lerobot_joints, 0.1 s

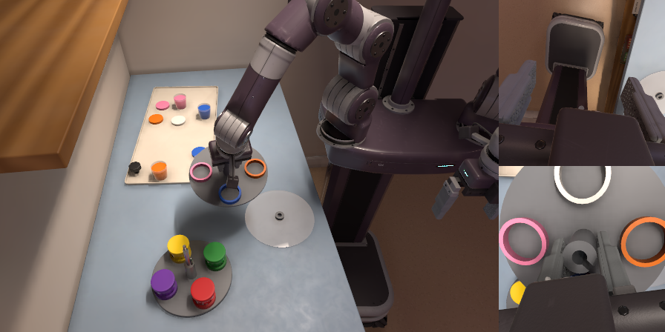R joints 59 3 42 101 -35 48 133, 134 -491 233, -43 -11 -90, -26 96 1, 33. L joints -34 -2 33 93 0 56 34, 350 -7 323, 0 0 -100, 0 -100 0, 94. Torso joints 768. Base. Camera 745 -434 853, -70 0 -72, 0 100 0
{"right_j1.pos": 58.6, "right_j2.pos": 2.6, "right_j3.pos": 42.0, "right_j4.pos": 101.2, "right_j5.pos": -34.7, "right_j6.pos": 48.2, "right_j7.pos": 132.8, "right_grip.pos": 35, "left_j1.pos": -33.9, "left_j2.pos": -2.5, "left_j3.pos": 33.2, "left_j4.pos": 93.2, "left_j5.pos": 0.0, "left_j6.pos": 56.1, "left_j7.pos": 33.9, "left_grip.pos": 100, "t1.pos": 767.8, "forward.pos": 0.0, "left.pos": 0.0, "turn_left.pos": 0.0}

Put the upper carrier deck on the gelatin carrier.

{"right_j1.pos": 53.0, "right_j2.pos": 9.0, "right_j3.pos": 39.0, "right_j4.pos": 93.7, "right_j5.pos": -33.3, "right_j6.pos": 50.6, "right_j7.pos": 129.0, "right_grip.pos": 16, "left_j1.pos": -33.8, "left_j2.pos": -2.5, "left_j3.pos": 33.2, "left_j4.pos": 93.2, "left_j5.pos": 0.0, "left_j6.pos": 56.1, "left_j7.pos": 33.8, "left_grip.pos": 100, "t1.pos": 767.9, "forward.pos": 0.0, "left.pos": 0.0, "turn_left.pos": 0.0}
